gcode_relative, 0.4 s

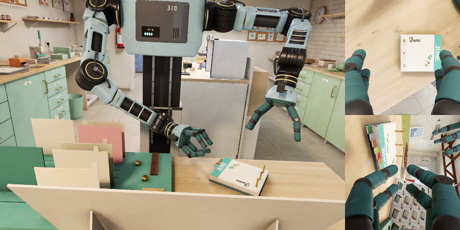R 342 169 72, 65 75 -12, 3 13 99, 13, tips 19 -14 131, 19 15 131, -19 14 131, -19 -15 131. L 426 349 180, 36 -23 -91, -54 -84 0, 112, tips 18 66 131, 19 -66 131, -19 -66 131, -19 66 131. Base. Camera 1062 40 441, -94 2 -33, 0 100 4

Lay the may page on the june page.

T1 G91 G1 X4.3 Y-27.3 Z42.1 A-7.2 B-3.1 C8.5 S13.1
